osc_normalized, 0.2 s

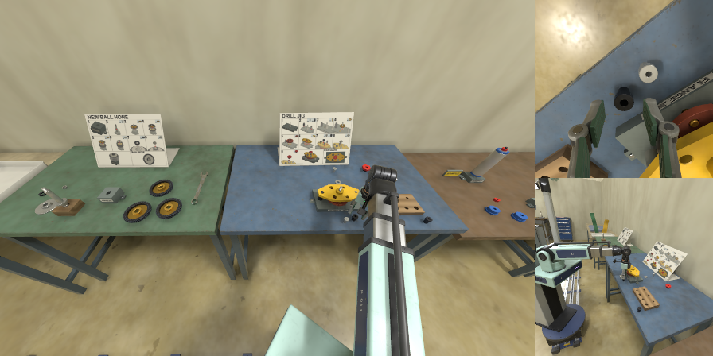R 609 137 54, 0 1 -100, 0 100 1, 44. Base. Camera 22 216 716, 58 40 -71, 56 -83 0

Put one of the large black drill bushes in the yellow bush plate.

[0.004, 0.000, -0.065, 0.000, 0.000, 0.000, 0.09, 0.000, 0.000, 0.000]
